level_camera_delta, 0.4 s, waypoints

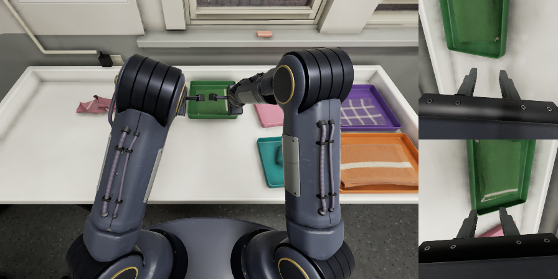R 88 615 590, -6 82 57, -8 -57 82, 40. L -109 616 590, 6 82 57, -9 57 -81, 40. Base. Head 0 56. Camera 747, 0 83 56, 100 0 0

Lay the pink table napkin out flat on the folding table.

R499500500500500500500 L499500500500500500500 B500576499 E500500
